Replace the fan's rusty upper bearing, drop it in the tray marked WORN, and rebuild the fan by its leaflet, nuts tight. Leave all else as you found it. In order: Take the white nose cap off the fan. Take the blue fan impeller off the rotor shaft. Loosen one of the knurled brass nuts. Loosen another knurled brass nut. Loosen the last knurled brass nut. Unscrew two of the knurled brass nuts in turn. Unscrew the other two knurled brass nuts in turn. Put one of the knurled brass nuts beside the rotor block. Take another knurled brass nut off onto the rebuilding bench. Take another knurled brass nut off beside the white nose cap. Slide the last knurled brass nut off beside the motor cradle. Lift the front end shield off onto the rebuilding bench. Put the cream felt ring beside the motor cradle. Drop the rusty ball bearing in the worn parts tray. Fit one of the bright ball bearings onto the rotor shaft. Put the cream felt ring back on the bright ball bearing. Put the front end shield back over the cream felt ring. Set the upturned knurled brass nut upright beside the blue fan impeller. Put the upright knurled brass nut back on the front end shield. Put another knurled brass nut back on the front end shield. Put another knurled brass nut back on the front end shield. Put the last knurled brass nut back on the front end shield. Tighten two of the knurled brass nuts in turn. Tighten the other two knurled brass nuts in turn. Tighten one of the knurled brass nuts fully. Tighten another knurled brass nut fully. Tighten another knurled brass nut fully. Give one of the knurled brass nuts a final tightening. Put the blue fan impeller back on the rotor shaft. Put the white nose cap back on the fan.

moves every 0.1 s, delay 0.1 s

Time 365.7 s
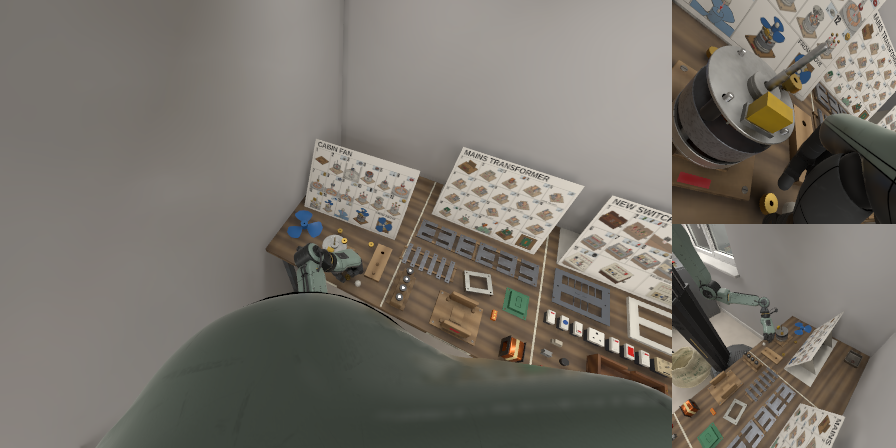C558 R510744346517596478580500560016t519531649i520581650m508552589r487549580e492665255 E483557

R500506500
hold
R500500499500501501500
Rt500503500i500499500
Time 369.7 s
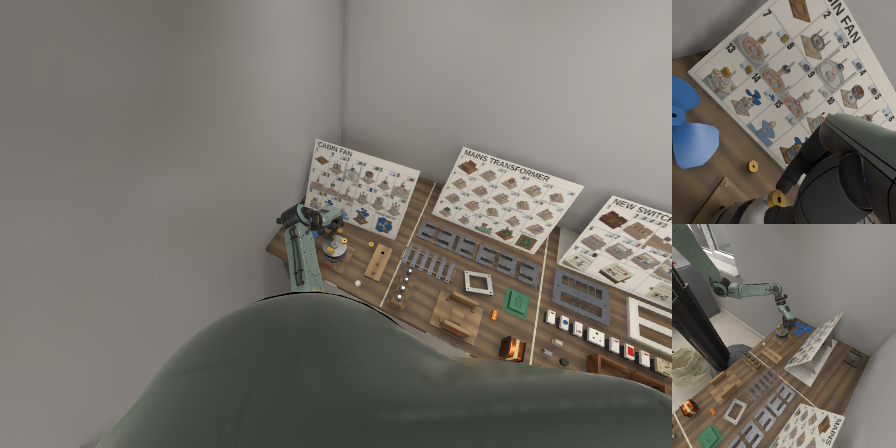C558 R494722379524596487547500588007t520538649i521575650m508554579r487550570e487661273 E483557

R500503501500513500500
R501501501500525500500
R501500501500530500500i501493498
R501500502500531500500t501507498i501492498
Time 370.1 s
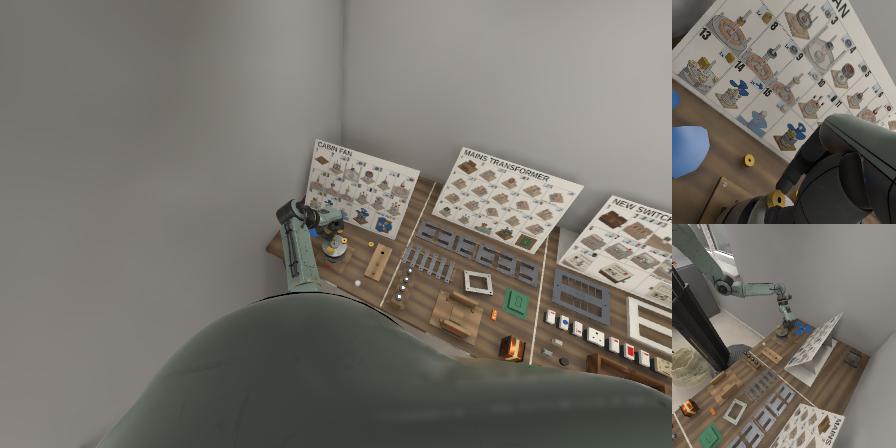C558 R494724379520596482567500574007t520538649i521575650m508554579r486550570e485658279 E483557

R501500501499532500500t501508498i501491498m500500499r500501499
R501499501499530500500t502510497m500500498r500501498
R500499500500518500500t502511497i501489497
R500499500500506500500t503512497m500500498r500501498
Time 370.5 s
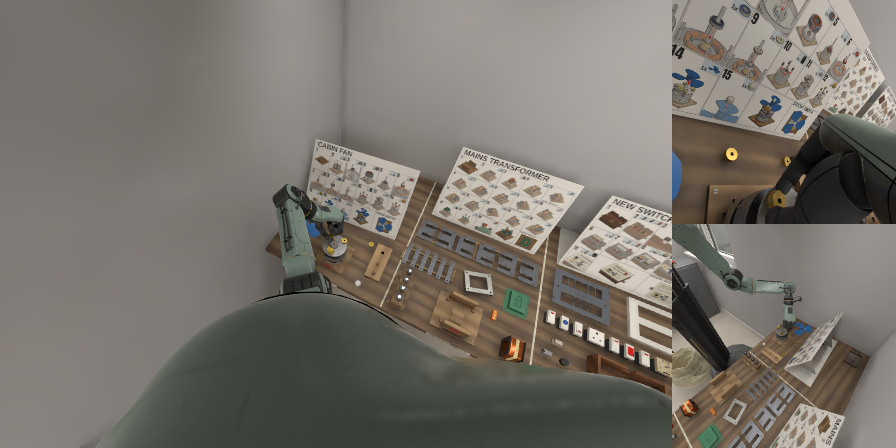C558 R494724379510596475592500538007t519538649i521574650m508554578r486551569e481650295 E483557

Rt502510498i501490497
Rt502508498i501491497
Rt501505499i501495499
R499499500m500500502r500499501
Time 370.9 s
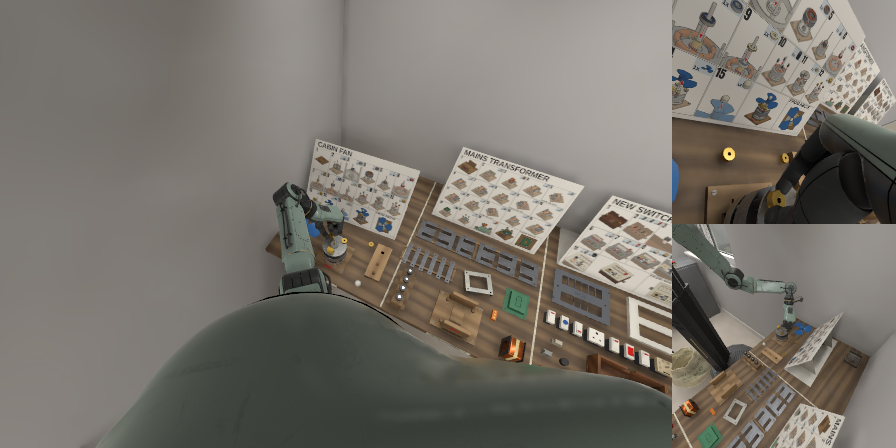C558 R494724379510596475593500536006t520538649i521574650m509554576r486552568e481649297 E483557

R499498500r500499502
R500498500m500500503
Ri501493498r500499502
Rt501507498i501492497r500500501
Rt501508498i501491497m500500499r500500499
Rt501510497i501490497m500500498r500501498
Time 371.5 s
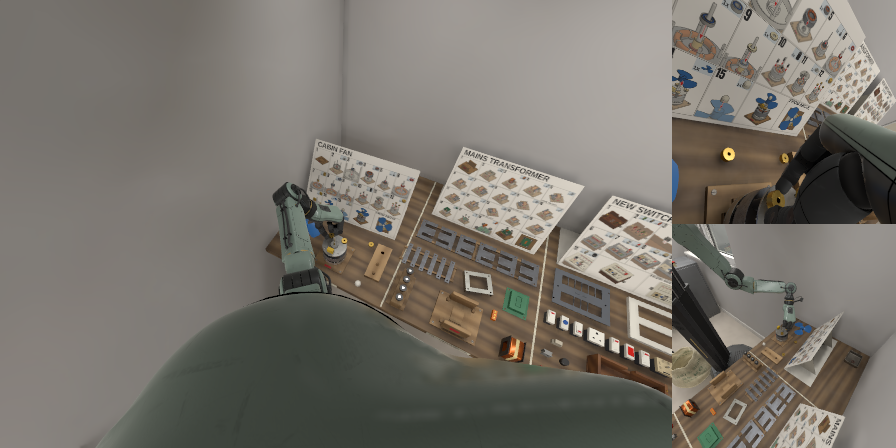C558 R494723379510596475593500536007t520538649i521574650m509553579r486551570e481649296 E483557

R499499500t502511497i502489497m500500497
R499500500t501509498i501491498
Rt500503499i500497499m500500501r500500501
Rt500499500i499500500
R500500500t500499500
Rt500498500i500501500
hold
Rt501496500i500503499
Rt501495500i500504499m500500502r500498503
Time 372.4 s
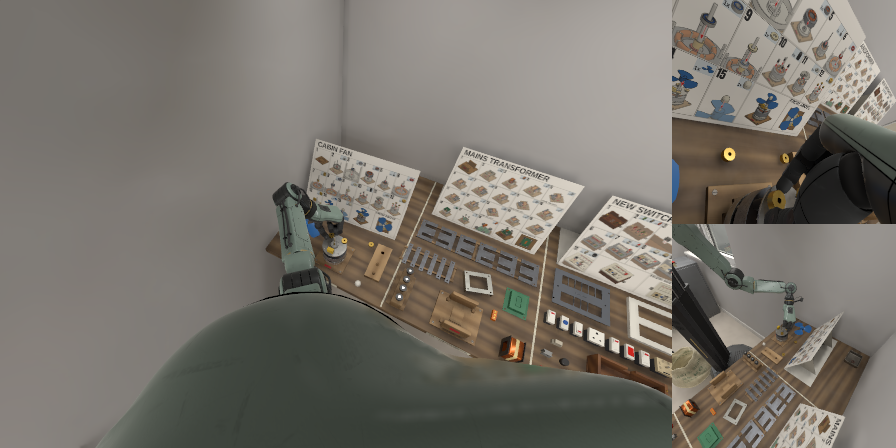C558 R494723379510596475593500536010t519536649i521576651m509553578r486551569e481649296 E483557

Rt500496500r500498506
Rt500499500m500497506r500498508
Rm499498506r500499506
R500499500m499500504r500499504
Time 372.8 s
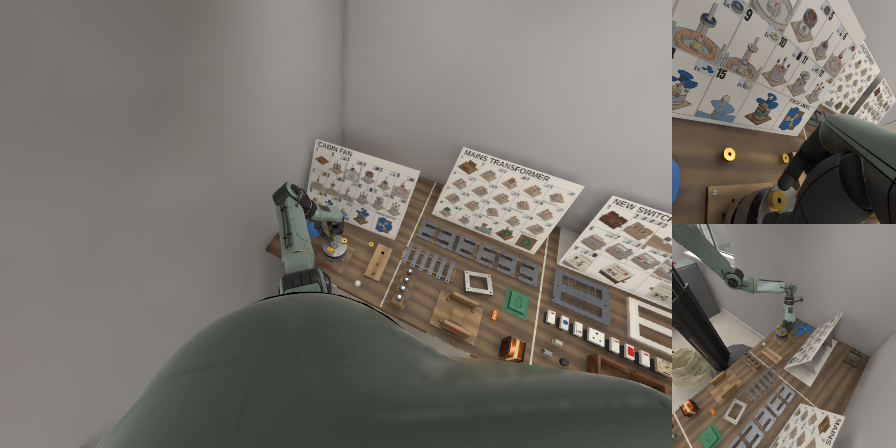C558 R494723379510596475593500536016t520532649i521580650m509553581r487549575e481649296 E483557

R500497500m500500503r500500502
R501487501499499499500m500500503r500500502
R502479504499496499500m500500503
R502485510499485498500m500501503
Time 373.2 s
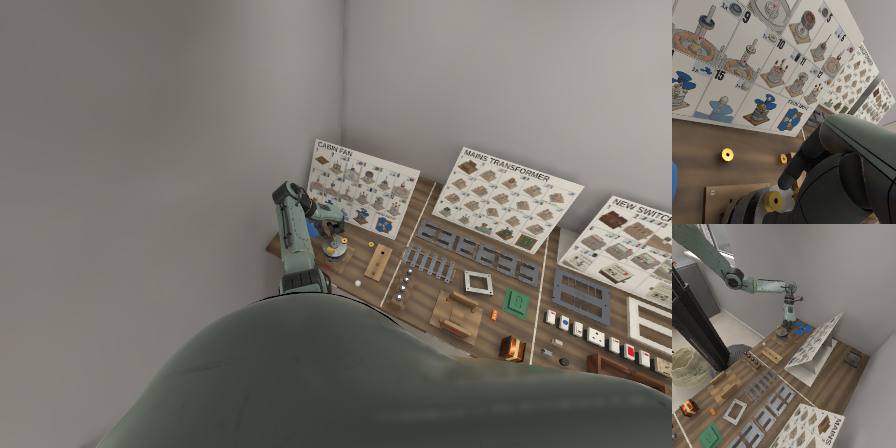C558 R495721379510596474593500537014t520533649i521581650m508551586r487549579e481649296 E483557

R504496514497475497500t499499500
R505502517496470496500m500501502
R506505518497469496500
R506505516498469496500
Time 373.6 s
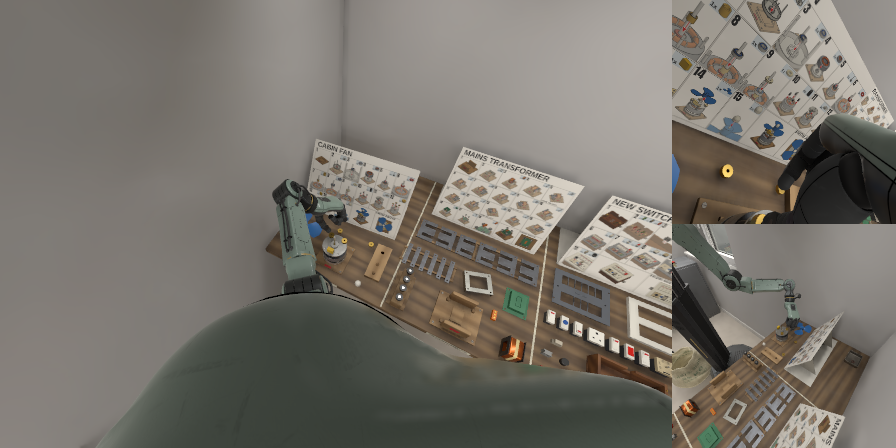C558 R497717385522594476576499565015t519532649i521581650m508552589r487549580e482651293 E483557

R505506513498468496500
R504507511498468496500
R504509509498470496500
R504514510498478497500
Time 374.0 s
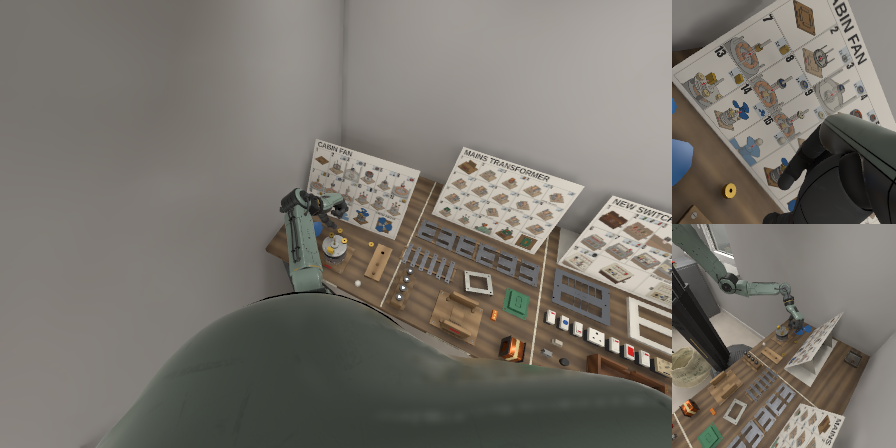C558 R499720392538591486538499593016t519532649i521581650m508553590r487549580e486655286 E483557

R504519511499486498500
R504524510500493500500
R504528507
R502530504
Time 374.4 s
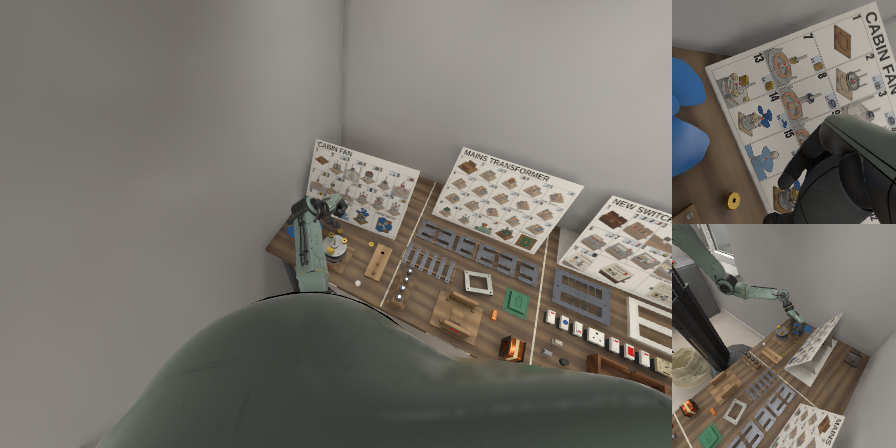C558 R502727396544590493515501599016t519532649i521581650m508553590r487549580e488655287 E483557

R500529501
R500521501
R500513500
R500506500
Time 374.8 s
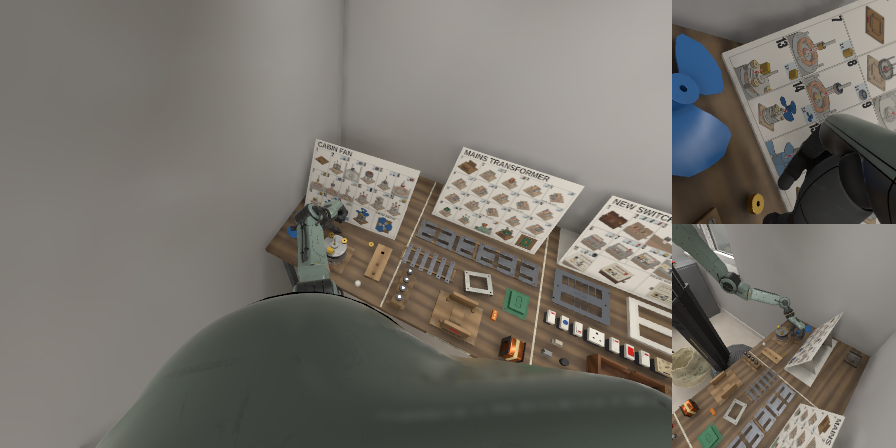C558 R502739397543590493515501599016t519532649i521581650m508553590r487549580e487652292 E483557

R500502499
hold
hold
R501507499
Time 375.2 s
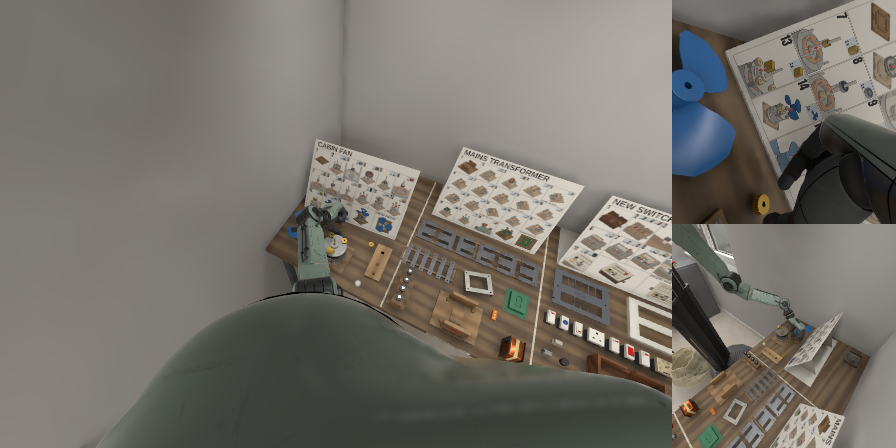C558 R502740398543590493515500599016t519532649i521581650m508553590r487549580e487652293 E483557

R501514499
R501515500
R500511501
hold
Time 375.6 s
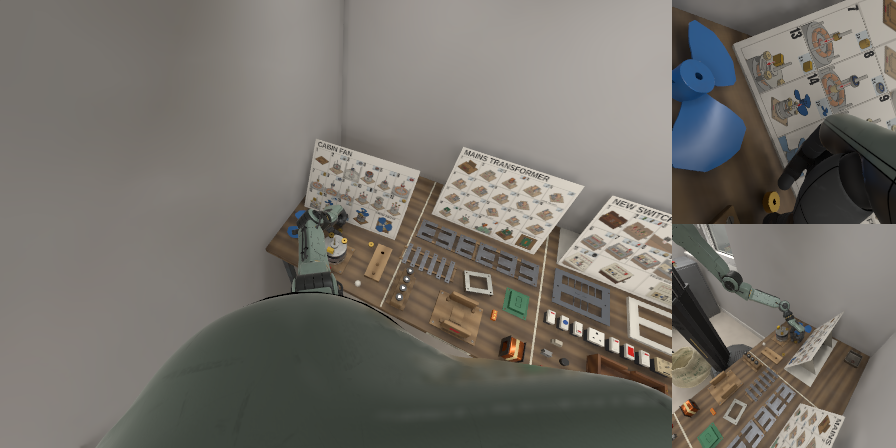C558 R502745397543590493515500599016t519532649i521581650m508553590r487549580e487650296 E483557

R500501500
Ri499500501
Rt501505500i500499501
Rt500506500i500495501
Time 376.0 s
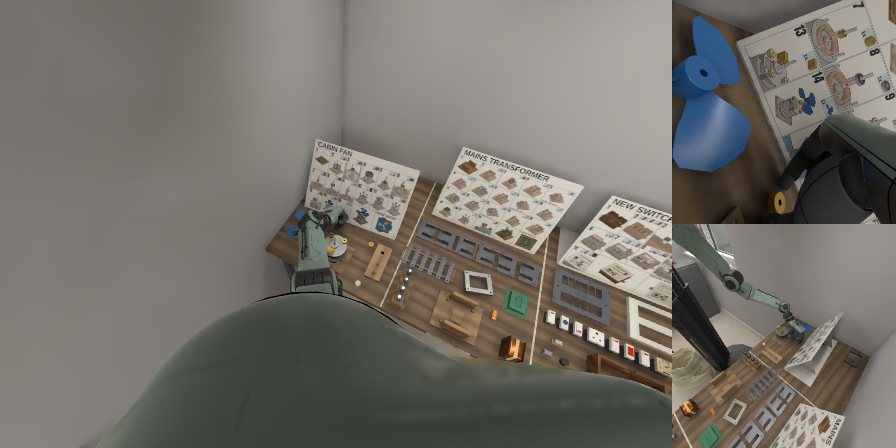C558 R503746398543590494515500599016t519532649i521581650m508553590r487549580e487649297 E483557

Ri500494500
Rt500505500i501493500
Rt500502500
Rt500505499i501493498m500500499r500500499
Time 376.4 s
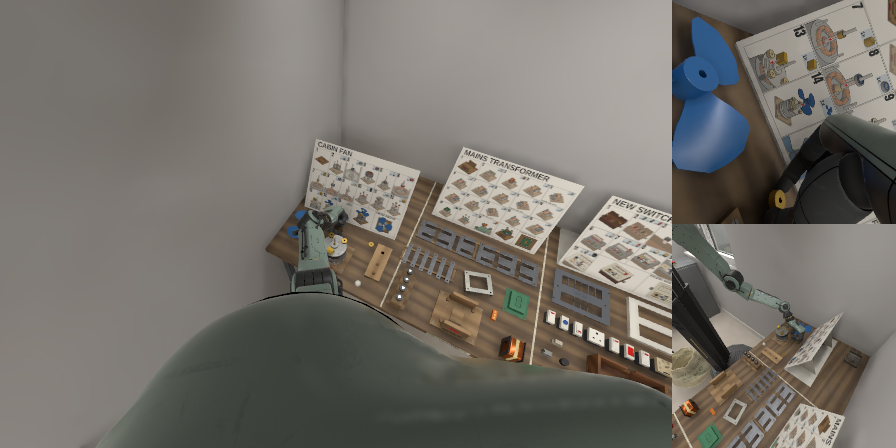C558 R503746398543590494515500599008t519537649i520577651m508553590r487549580e487649297 E483557

Rt501509497i502489496m500499496r500500496
R500495499t501512496i502487496
R500482499m500500496r500500496
R500471500t501507498i501494498m500500496r500500497
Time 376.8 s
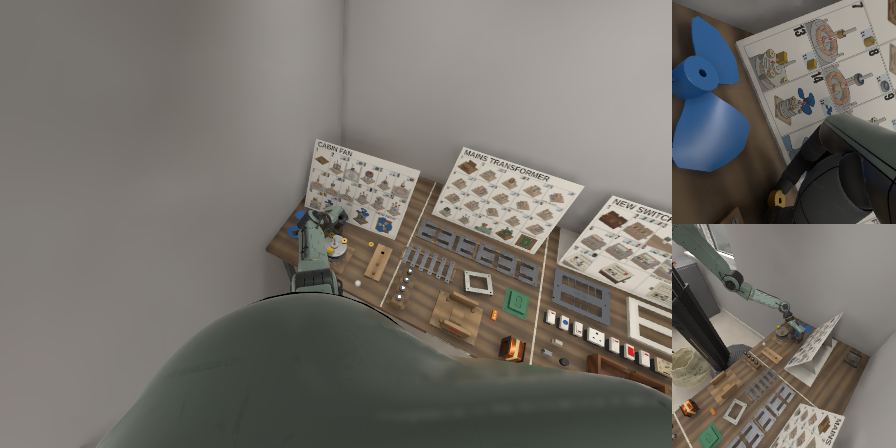C558 R503746397543590493515500599006t519538649i521574650m508552587r487549577e487650296 E483557

R499467497i501493498m500500496r500500497
R498465495t501508498i501491498m500500496r500500497
R497464494t501509498m500500496r500501497
R493466487t501511497i501489497m500500496r500501497
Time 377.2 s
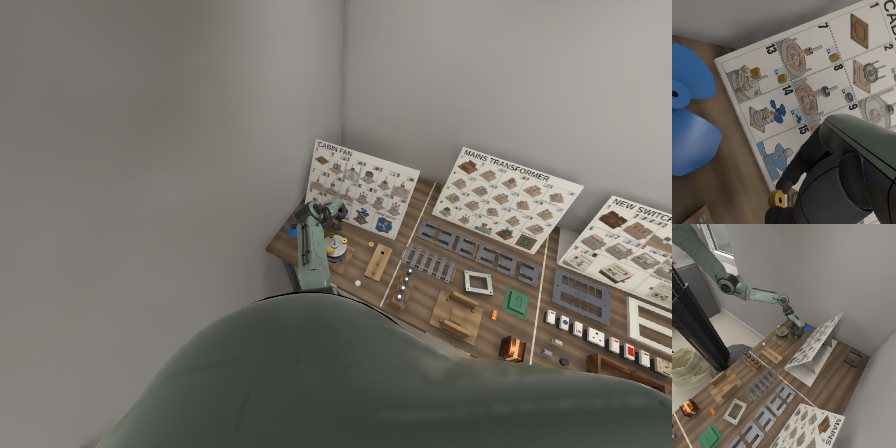C558 R502732396543590494515500599006t519539648i521574650m508552582r487549573e488655287 E483557

R487469475500501499500m500500496r500501497
R483474465500502499500i502489496r500501497
R479481456499502499500m500501498
R476491450499502500500r500501498
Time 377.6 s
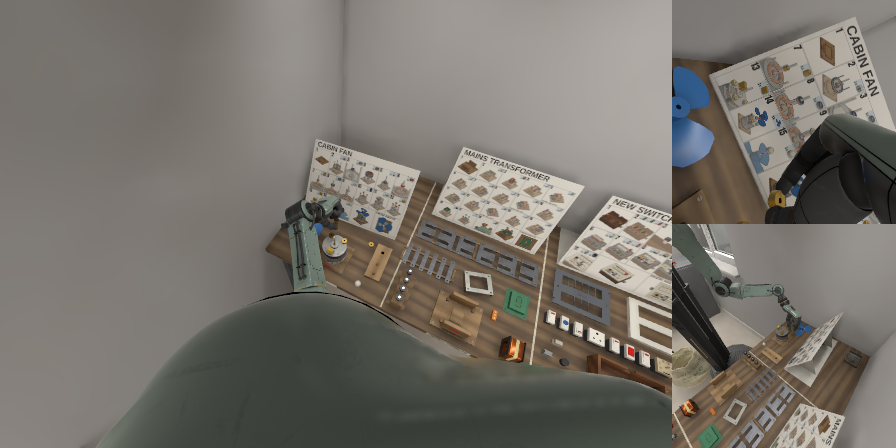C558 R497718386543590494516499599006t519539648i521574650m508552577r487550569e488660274 E483557

R479503457499502500500
R486511471
R493514486
R498513496499501500500
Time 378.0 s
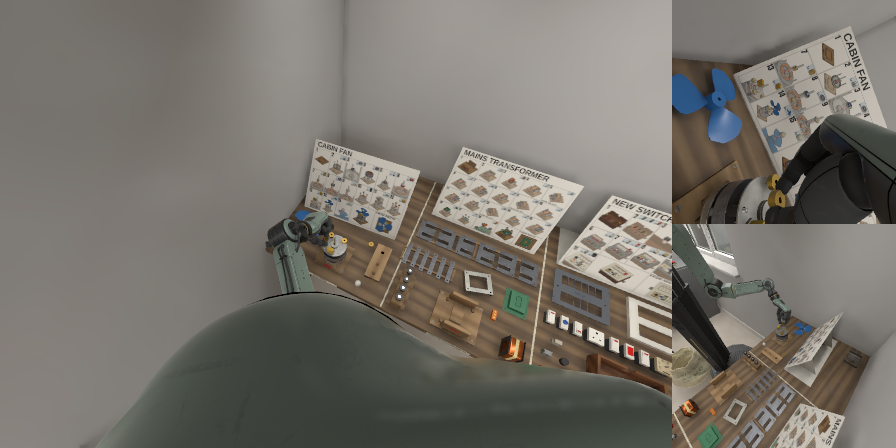C558 R488717369543590493517499598006t519539648i521574650m508553576r486551567e488664260 E483557

Rt502510498i501491498m500501499r500501500
R500502500t501506499i500495499
Rt501505499i500496499m500500501r500500501
Ri501495499m500499502r500499502
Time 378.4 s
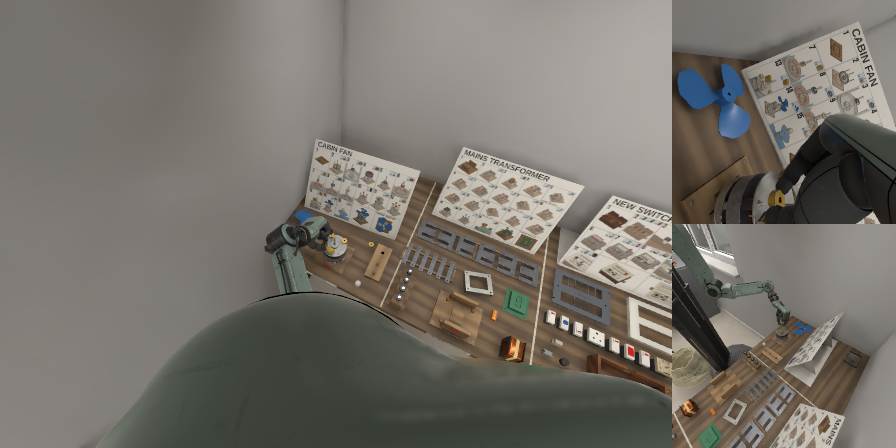C558 R488721367543590492518500598007t520539649i521574650m508554576r486552567e488664259 E483557

Rm500499503r500499503
R498503498
R497506496
R498506497
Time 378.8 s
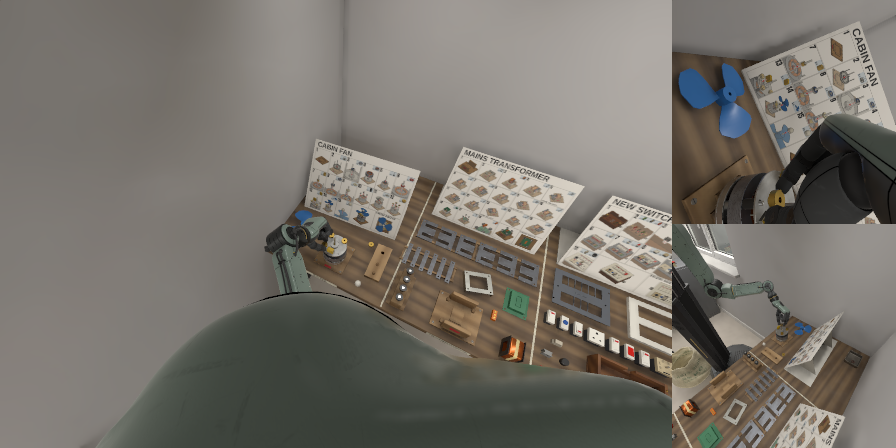C558 R487721367543590492518500598006t520539649i521575651m508553578r487551570e488664259 E483557

R499505499500502500500
R500503501500512500500
R500502503500523500500
R500501504500528500500i500494498m500500501
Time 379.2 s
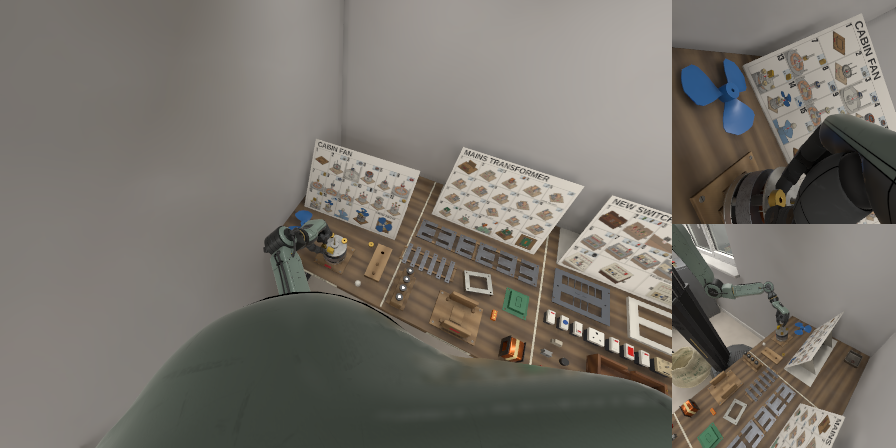C558 R487723367542590489526500597006t520539649i521575651m508553579r487551570e487664262 E483557

R501501503499529500500t502506498i501493498
R501501503499529500500t502508498i501492498m500501499r500500499
R502500502499527500500t502509498i501491498m500501498r500501498
R501500501499517499500t501510497i501490497m500501497
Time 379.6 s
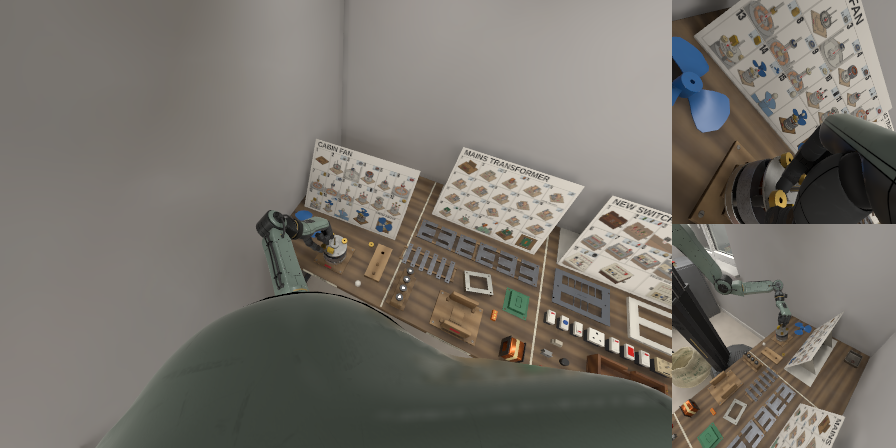C558 R487724367533590472564500577006t520538648i521574650m508553579r487551570e481659277 E483557

Rt502511497i502489497r500501498
hold
hold
R500499500
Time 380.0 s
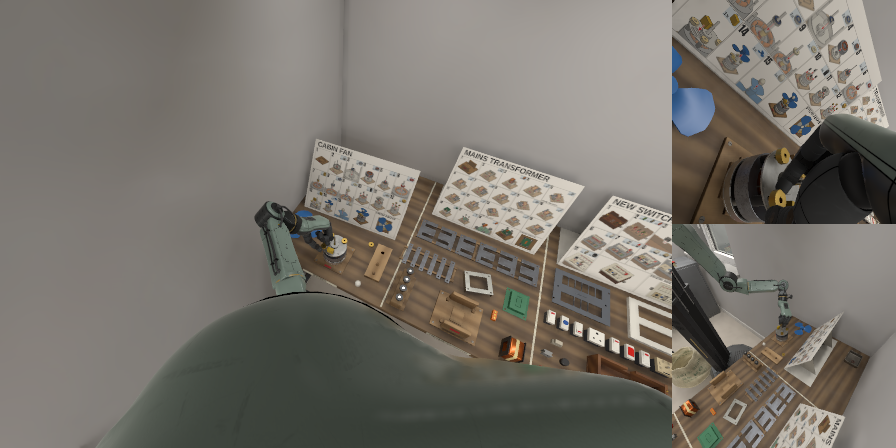C558 R487724367529590467575500566006t520539648i521574650m509554576r486552568e479656283 E483557

R500498500t501509497i501491497
Rt500506499i500494499
Rt500505499i500495499m500499501r500499501
Rm500499502r500499502
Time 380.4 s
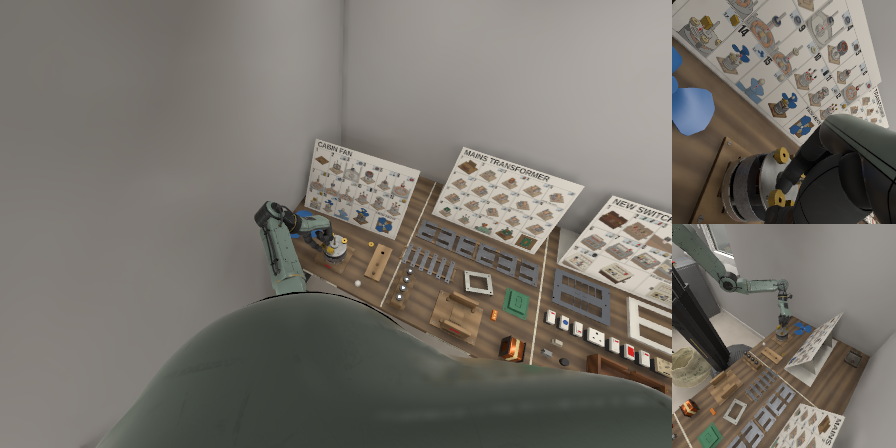C558 R487723367530590467575500566007t520539648i521574650m509554576r486552568e479656283 E483557

Rt501505499
Rm500500502r500499502
R500497500501495501500
R500496499502489501500
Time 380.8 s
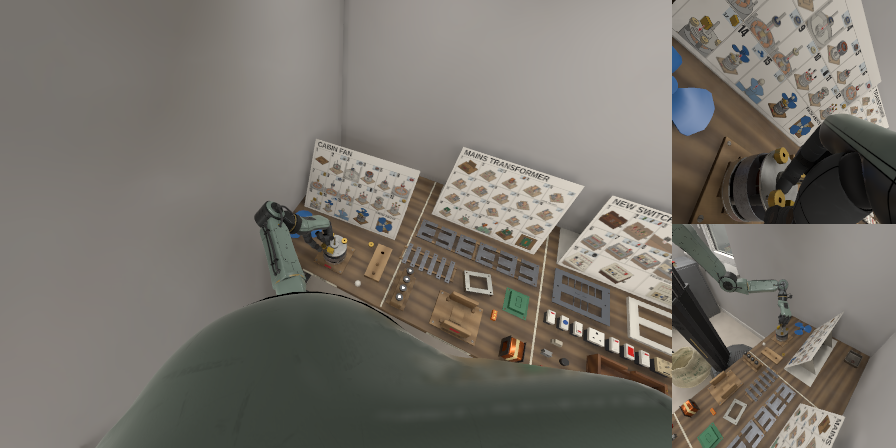C558 R487723367530590467574500567007t520538649i521575651m509553578r487550570e479656283 E483557

R500497497502481500500i501494498
R500498497503474500500t500507498i501493498
R500499496504471501500t500508498i501492498m500500499r500501499
R500499496504472501500t500510497i501491497m500501498r500501498
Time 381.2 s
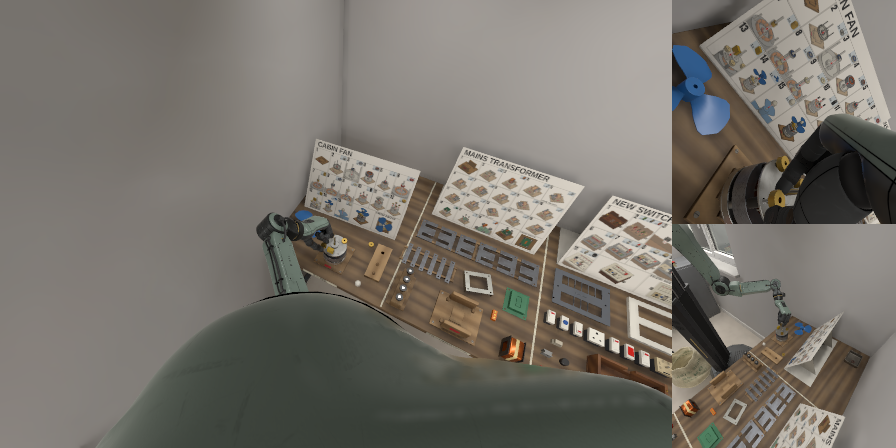C558 R487722367537591481549498587007t520538649i521574650m509553579r487550570e483661271 E483557

R500499497503477500500t501510497i502490497
R501500498502484500500t502511497i502489497m500501498r500501498
R501501499501492501500
R500500500t501511497
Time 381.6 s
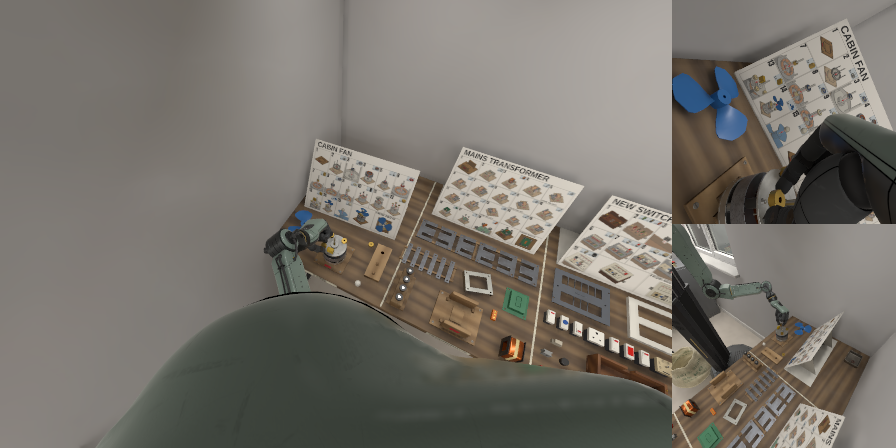C558 R487721366540591496521495598006t520539648i521574650m509554577r486551568e489665257 E483557

Rt501509497i501491497
Rt500506498i500494498
R500501500t500504499i500495499m500499501r500499501
R500504500500500499500m500499502r500499502
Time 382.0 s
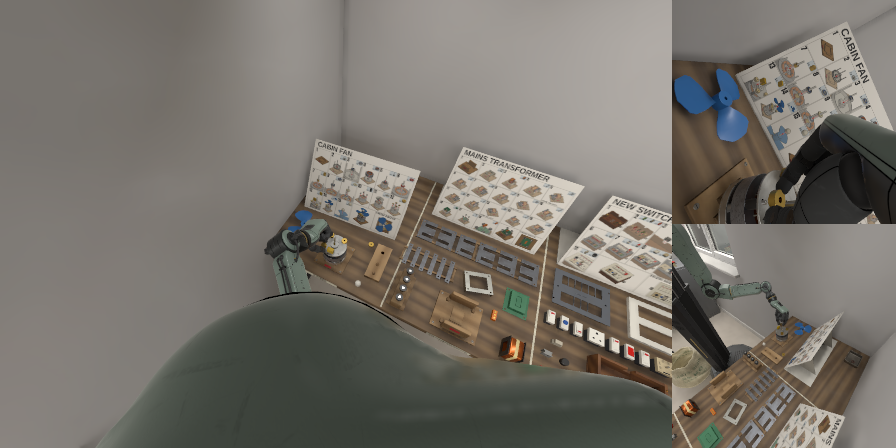C558 R487721366540592497520494598007t520539648i521574650m509554576r486552568e489665256 E483557

R501506500499500499500m500499503
R501506501t501505499r500499502
R500504501
hold
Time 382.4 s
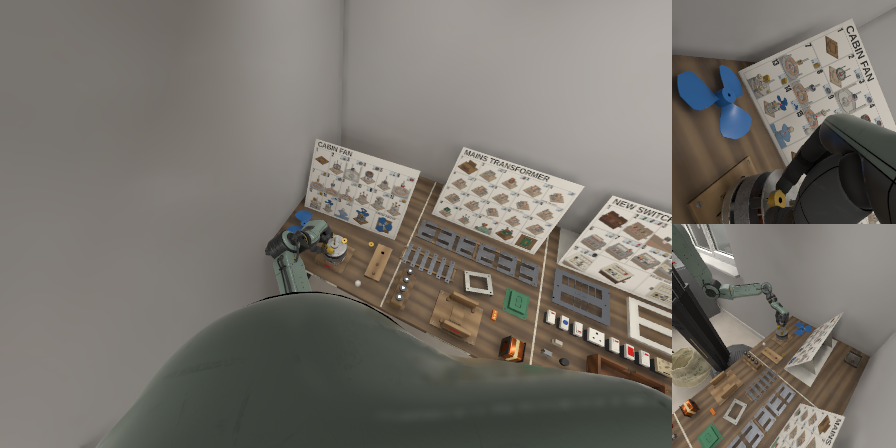C558 R488724366541591496520495598007t520538648i521575651m509553579r487550570e489665257 E483557

Rt501505499i501494498
R500500499
hold
R499500500500502500500
R500500501500513500500
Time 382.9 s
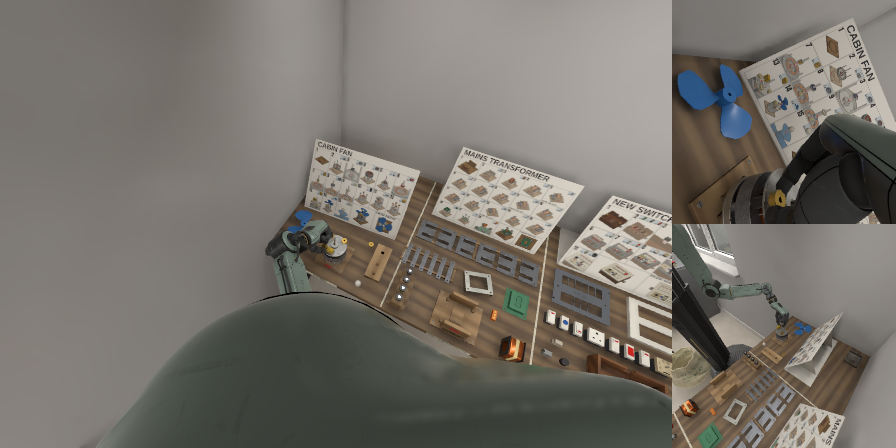C558 R488724366540591496521495598006t520539648i521575650m509553579r487550570e489665257 E483557

R500500502500525500500
R500500503499530500500i501493498
R500500503499531500500t501506498i501491498m499500499r500501499
R501500502499531500500t501508498i501491498m500500498r500501498
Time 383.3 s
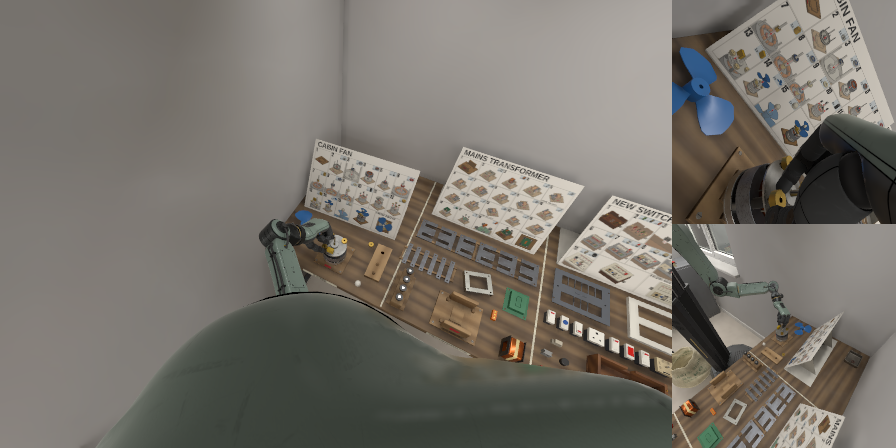C558 R488724367536592482555495584006t519539648i521575650m509553579r487550570e485662267 E483557

R501500502499529499500t502509497i502490497
R500499501500518499500t502510498i502488497m500501498r500501498
R500499500500506500500t502511497
hold
